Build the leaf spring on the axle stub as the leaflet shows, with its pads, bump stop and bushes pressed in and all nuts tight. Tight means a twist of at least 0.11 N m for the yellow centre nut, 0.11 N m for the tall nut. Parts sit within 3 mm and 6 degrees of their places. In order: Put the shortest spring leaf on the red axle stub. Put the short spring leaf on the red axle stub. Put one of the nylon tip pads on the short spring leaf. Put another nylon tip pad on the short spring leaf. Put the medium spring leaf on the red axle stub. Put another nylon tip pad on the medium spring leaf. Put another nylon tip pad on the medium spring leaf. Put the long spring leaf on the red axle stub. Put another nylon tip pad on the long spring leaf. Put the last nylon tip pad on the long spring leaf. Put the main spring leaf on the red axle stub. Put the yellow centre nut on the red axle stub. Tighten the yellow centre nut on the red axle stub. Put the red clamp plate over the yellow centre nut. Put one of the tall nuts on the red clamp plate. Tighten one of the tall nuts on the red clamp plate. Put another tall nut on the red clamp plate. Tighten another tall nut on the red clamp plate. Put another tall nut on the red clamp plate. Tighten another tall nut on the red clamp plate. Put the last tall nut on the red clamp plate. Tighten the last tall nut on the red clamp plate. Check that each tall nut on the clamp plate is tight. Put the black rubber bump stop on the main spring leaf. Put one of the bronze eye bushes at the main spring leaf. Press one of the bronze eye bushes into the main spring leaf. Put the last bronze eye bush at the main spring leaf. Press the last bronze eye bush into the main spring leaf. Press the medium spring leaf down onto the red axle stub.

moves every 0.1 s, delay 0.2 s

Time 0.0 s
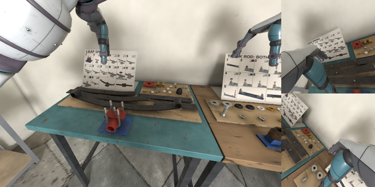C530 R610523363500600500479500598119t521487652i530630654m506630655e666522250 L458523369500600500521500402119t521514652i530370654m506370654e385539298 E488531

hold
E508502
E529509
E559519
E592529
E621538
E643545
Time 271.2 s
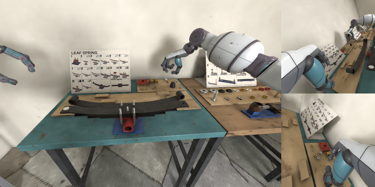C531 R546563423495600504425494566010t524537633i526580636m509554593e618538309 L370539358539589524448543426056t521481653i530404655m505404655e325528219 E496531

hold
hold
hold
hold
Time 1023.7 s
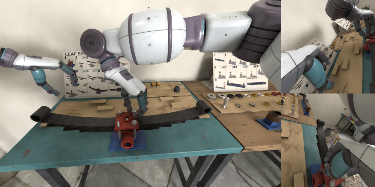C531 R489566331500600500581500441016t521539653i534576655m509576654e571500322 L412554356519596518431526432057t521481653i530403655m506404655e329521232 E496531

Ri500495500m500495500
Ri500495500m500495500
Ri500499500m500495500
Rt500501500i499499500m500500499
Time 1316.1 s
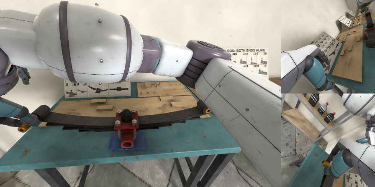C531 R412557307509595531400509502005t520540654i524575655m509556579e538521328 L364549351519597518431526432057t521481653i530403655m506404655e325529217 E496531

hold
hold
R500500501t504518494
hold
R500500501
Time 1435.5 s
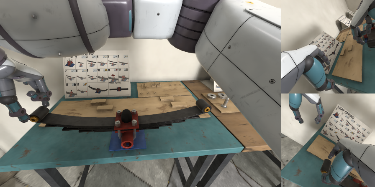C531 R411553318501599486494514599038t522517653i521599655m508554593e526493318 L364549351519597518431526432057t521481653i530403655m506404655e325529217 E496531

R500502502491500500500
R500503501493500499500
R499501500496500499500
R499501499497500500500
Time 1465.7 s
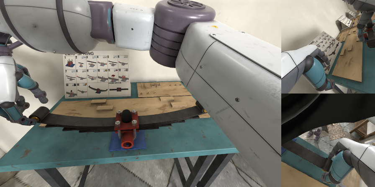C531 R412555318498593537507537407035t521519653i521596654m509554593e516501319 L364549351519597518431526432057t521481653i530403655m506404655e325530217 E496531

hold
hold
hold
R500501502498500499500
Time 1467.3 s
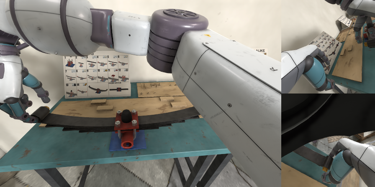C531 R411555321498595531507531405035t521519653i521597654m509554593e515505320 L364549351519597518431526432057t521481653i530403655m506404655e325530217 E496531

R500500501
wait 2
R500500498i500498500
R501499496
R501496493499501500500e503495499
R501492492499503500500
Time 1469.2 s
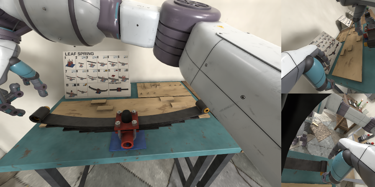C531 R411546318506597522473523406035t521519653i521596654m509554593e519501320 L364549351519597518431526432057t521481653i530403655m506404655e325530217 E496531

R500499503498510501500
R500499504498510501500
R500500503497510501500e508499502
R500500503497511501500
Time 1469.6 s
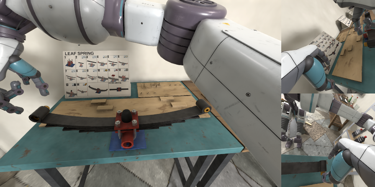C531 R411545319508598519459520411035t521519653i521596654m509554593e522500320 L364549351519596518431526432057t521481653i530403655m506404655e325530217 E496531

R500499503498511501500
R500500503498510501500
R500500503498510501500
R500500503498510501500
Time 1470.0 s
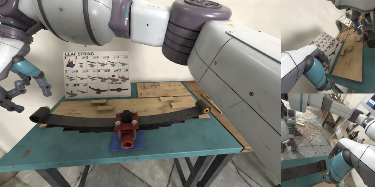C531 R411546320510599513446517418035t521519653i521596654m509554593e525501321 L364550351519596518431526432057t521481653i530403655m506404655e325530218 E496531

R500499503498510501500e509496500
R500499503498510501500
R500499503498510501500
R500499503497510501500
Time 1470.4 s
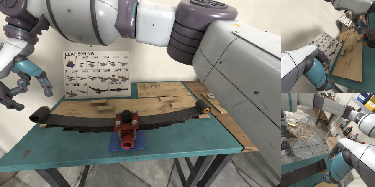C531 R411545321511599509434514426035t521519653i521596654m509554593e528500322 L364550351519596518431526432057t521481653i530403655m506404655e325530217 E496531

R500500503498511501500
R500501503498511502500
R499501503498510502500e511496500
R499501504498510502500
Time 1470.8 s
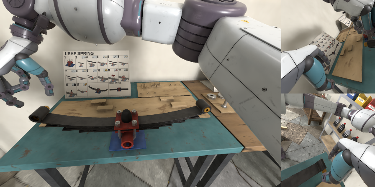C531 R411544322511599504423511437035t521519653i521596654m509554593e532499322 L364549351519596518431526432057t521481653i530403655m506404655e325530217 E496531

R499501503498510502500
R500501504498510503500
R500501505499510503500
R501502504499510502500
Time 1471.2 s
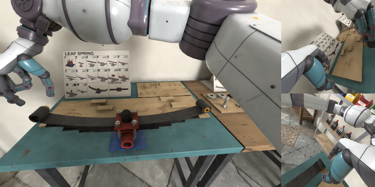C531 R410545323508600500414507449035t521519653i521596654m509554593e536498322 L364549351519596518431526432057t521481653i530403655m506404655e325530217 E496531

R501502503498510502500e512495499
R501501503498510503500
R500501503498510503500
R500502504499510502500
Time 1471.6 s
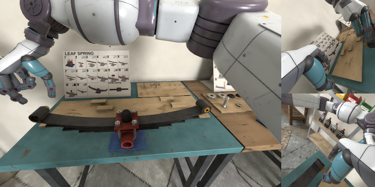C531 R410546325505600496408503462035t521519653i521596654m509554593e541497322 L364549351519596518431526432057t521481653i530403655m506404655e325530217 E496531

R500502504499510502500
R500501503498510503500
R500501503498510503500e511492497
R501502504499510502500
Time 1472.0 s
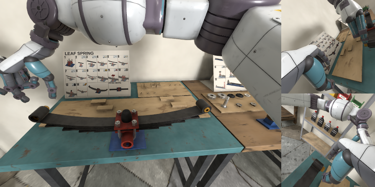C531 R410546326501600494403500476035t521519653i521596654m509554593e545495322 L364549351519596518431526432057t521481653i530403655m506404655e325530217 E496531

R501503503499510502500
R501506502498508502500
R500508501499505501500
R500512500
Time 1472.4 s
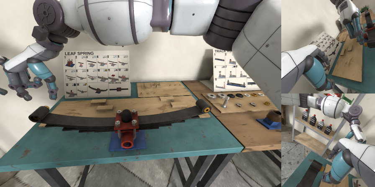C531 R410547327497600491401496491035t521519653i521596654m509554593e549492320 L364549351519596518431526432057t521481653i530403655m506404655e325530218 E496531

R500511499
R500508500
hold
hold
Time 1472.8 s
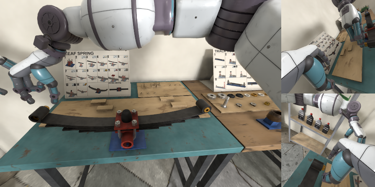C531 R410551327496599491400495495035t521519653i521596654m509554593e550492321 L364549351519597518431526432057t521481653i530403655m506404655e325530217 E496531

hold
hold
R500501499t500502500i500498500
R500503499t500505500i500495500
R500505500t500508500i501492500
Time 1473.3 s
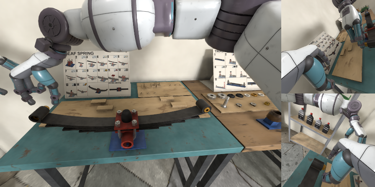C531 R410552327496599491400495495035t521519653i521596654m509554593e550493321 L364549351519597518431526432057t521481653i530403655m506404655e325530217 E496531

R501506500t500511500i501490500e501499500
R501506499t500501500i500498500
R501505499t501510498i501489498m500500498
R501507499t501500500i500499500m499500500
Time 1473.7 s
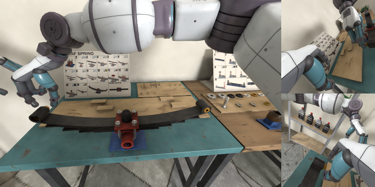C531 R410555327496599491400495495022t521529653i522587655m509554593e550494321 L364550351519596518431526432057t521481653i530403655m506404655e325530217 E496531

R500506500t500503500i500497500
R500506501t500501501i500500501m500500501
R500505500t500508499i501492499m500500499
Rt500499500i500501500m500500501
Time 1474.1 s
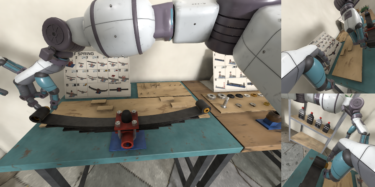C531 R411557327496599491400495495018t522531653i523584654m508554593e551494321 L364550351519597518431526432057t521481653i530403655m506404655e325530217 E496531

Rt500502500i500499500m500500501
Rt499498501i499503501m500500501
hold
Rt500499500
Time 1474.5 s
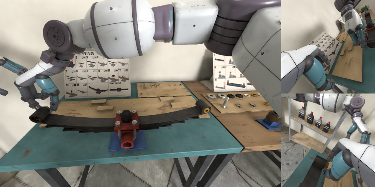C531 R411558327496599491400495495013t522534653i523582655m508554593e551495322 L364550351519597518431526432057t521481653i530403655m506404655e325530218 E496531

R499500499
hold
hold
R500500499
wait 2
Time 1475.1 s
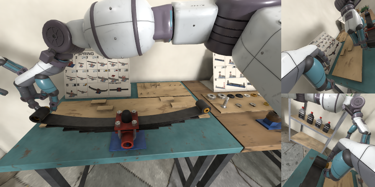C531 R410558327496599491400495495015t521533653i523583655m508554593e550495322 L364550351519597518431526432057t521481653i530403655m506404655e325530218 E496531

hold
Rt500503500i499496500
Rt500505500i500494500
hold
Rt500499500i500492499
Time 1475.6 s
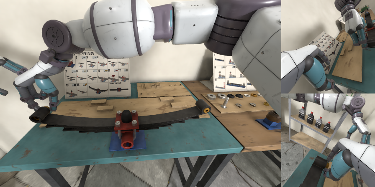C531 R410558326496599491400495495014t521534653i524584656m509554593e550495322 L364550351519597518431526432057t521481653i530403655m506404655e325530217 E496531

Ri500492499
Rt500501500i499497499
R500500500t501505499i500496498m500500498
Rm500500497
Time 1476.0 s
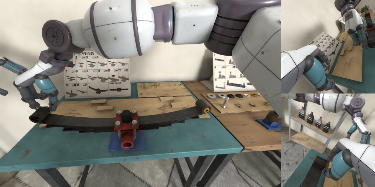C531 R410558326496599491400495495010t521535653i525578655m509554593e550495322 L364550351519597518431526432057t521481653i530403655m506404655e325530217 E496531

Rm500499496
Rm500499496
Rm499500496
hold
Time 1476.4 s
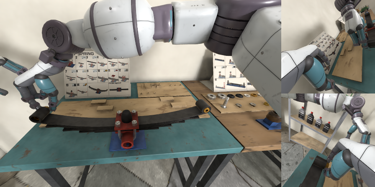C531 R410558327496599491400495495010t521535653i524576654m509555591e550495322 L364550351519597518431526432057t521481653i530403655m506404655e325530217 E496531

Rm499499496
hold
R500500500
R501500501
R501500502
R500500502i499498500
R500500503
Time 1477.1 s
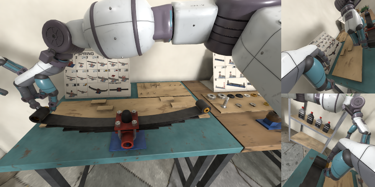C531 R410558327496599491400495495010t522535653i525576654m509557589e550495322 L364550351519597518431526432057t521481653i530403655m506404655e325530217 E496531

hold
Rm500499498
Ri501497499
hold
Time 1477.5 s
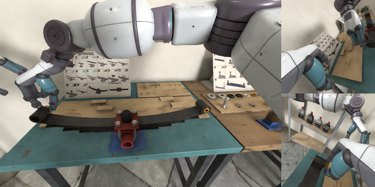C531 R410558328496599491400495495007t522537653i524576655m508555587e550496322 L364550351519597518431526432057t521481653i530403655m506404655e325530218 E496531

hold
R500500502
R499500504
R499500505
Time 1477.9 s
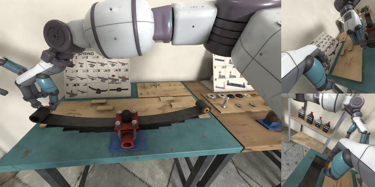C531 R410558328496599491400495495007t522537653i524575654m508554585e550496322 L364550351519597518431526432057t521481653i530403655m506404655e325530218 E496531

R500500505
R500500505
R500500505
R499500504e499499499
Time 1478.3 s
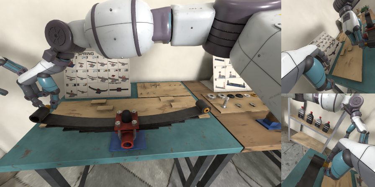C531 R410558329496599491400495495007t522537653i524575654m508554585e550497322 L364550351519597518431526432057t521481653i530403655m506404655e325530217 E496531

R499500503
R500500502
hold
hold
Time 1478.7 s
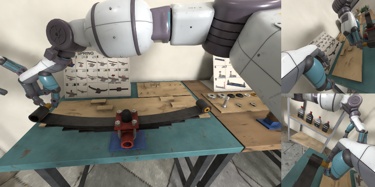C531 R410557331496599491400495495007t522537653i524575654m508554585e549496322 L364549351519597518431526432057t521481653i530403655m506404655e325530217 E496531

hold
Rt500501500i500499500
Rt500499500i500499500
Ri500501500
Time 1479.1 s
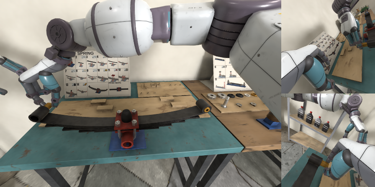C531 R410557331496599491400495495007t522537653i524575654m508554585e549496322 L364549351519597518431526432057t521481653i530403655m506404655e325529217 E496531

Rt500499500
Rt500499500i500502500
Rt500498500i499503500
Rt500497500i499505500m500500502
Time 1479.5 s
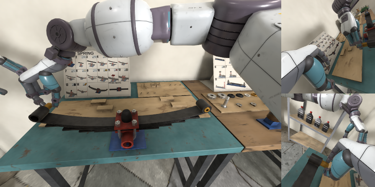C531 R410557331496599491400495495008t522536653i524576655m508554585e549496322 L364549351519597518431526432057t521481653i530403655m506404655e325530217 E496531

Rt500498500i499505500m500500503
Rm500501504
Rm500500503
Rm500500503
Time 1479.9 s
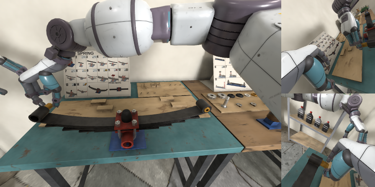C531 R410557331496599491400495495013t521533653i524581655m508554587e549496322 L364549351519597518431526432057t521481653i530403655m506404655e325530217 E496531

Rm500500503
Rm500500503
R500500498
R500500496
R501500494
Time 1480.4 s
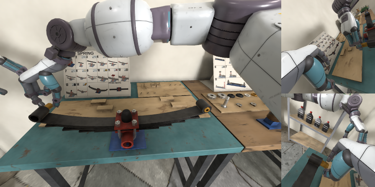C531 R410557331496599491400495495014t521533653i523583655m509554592e549496322 L364549351519597518431526432057t521481653i530403655m506404655e325530217 E496531

R501500494
R500500493
R500500494
R501500495
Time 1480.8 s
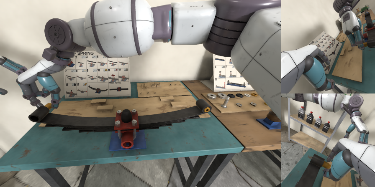C531 R410557329496599491400495495014t521533653i523583655m509554592e550495322 L364549351519596518431526432057t521481653i530403655m506404655e325530217 E496531

R501500497
R500500498
hold
hold
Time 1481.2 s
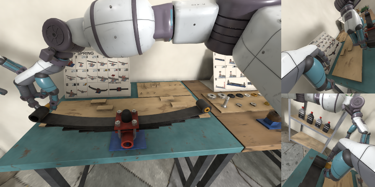C531 R410557327496599491400495495014t521533653i523583655m509554592e550495322 L364549351519596518431526432057t521481653i530403655m506404655e325530217 E496531

hold
R500501501
R500501502
hold
hold
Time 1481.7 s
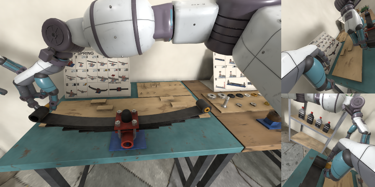C531 R410557327496599491400495495014t521533653i523583655m509554592e550495322 L364549351519597518431526432057t521481653i530403655m506404655e325530217 E496531

hold
Rt500503500i500498500
Rt500504500i500496500
Rt500504500
Rt500504500i500496500
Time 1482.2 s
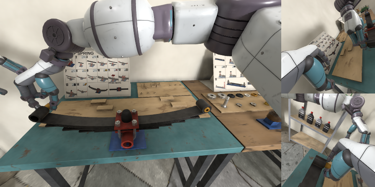C531 R410558327496599491400495495013t522535653i523582655m509554592e550495322 L364549351519597518431526432057t521481653i530403655m506404655e325530217 E496531

Rt500499500i500496500
Rt500498500i501496500
Ri501496500
Rt500501500i500499500
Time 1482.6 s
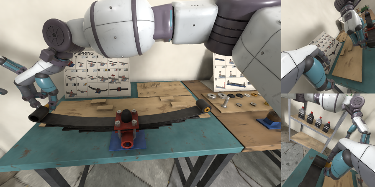C531 R410558327496599491400495495008t521536653i524577655m509554592e550495322 L364549351519597518431526432057t521481653i530403655m506404655e325530217 E496531

Rt500505499i500497499m500500499
Rt501509498i501493497m500500496
Rt501511498i502491497
Rt501509498m500500496
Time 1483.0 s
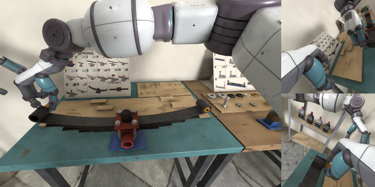C531 R410558327496599491400495495007t521537653i524575655m509554592e550495322 L364549351519597518431526432057t521481653i530403655m506404655e325530217 E496531

Ri501491498m500500496
Rm500500496
Rm500500496
Rm500500496
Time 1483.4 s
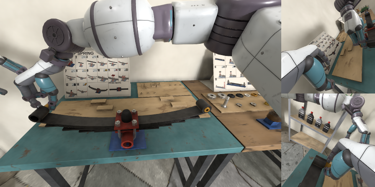C531 R410558327496599491400495495006t522538653i524574655m509554586e550495322 L364549351519597518431526432057t521481653i530403655m506404655e325530217 E496531

hold
Rt501509498m500500496
hold
hold
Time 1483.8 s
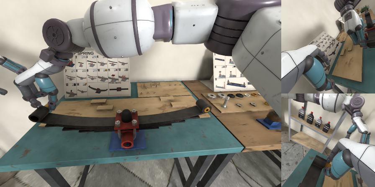C531 R410557327496599491400495495006t522538653i524574655m509554582e550495322 L364549351519597518431526432057t521481653i530403655m506404655e325530217 E496531

R500501502m500501498
R500501503
R499500504e499499500
R499500505
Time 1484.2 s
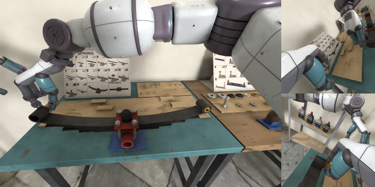C531 R410558328496599491400495495006t522538653i524574655m509555579e550495322 L364549351519597518431526432057t521481653i530403655m506404655e325530218 E496531

R499500506
R499500507
R499499507
R500500506
